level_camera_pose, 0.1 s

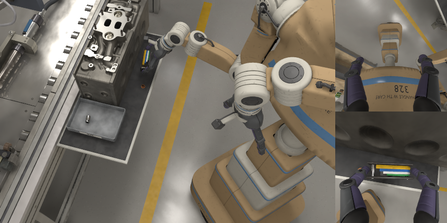R -63 1184 873, -53 84 13, 11 -9 99, 99, tips 0 -59 146, 0 56 147. L 209 788 372, 16 98 9, -50 0 86, 126, tips 0 75 146, 0 -74 147. Camera 2117, 2 88 47, 100 -2 0
R484796468447584513511491599099t500500500i500500500 L552697343516598509450500586126t500500500i500500500

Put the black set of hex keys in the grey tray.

R484794468447584513511492599084t500530499i500455494
